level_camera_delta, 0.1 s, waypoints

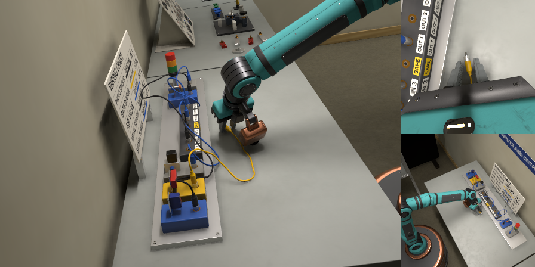R -2 611 1077, -21 87 45, 90 0 43, 28. Camera 627, -7 50 86, 99 14 0

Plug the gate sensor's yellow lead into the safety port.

R500500500500500500472
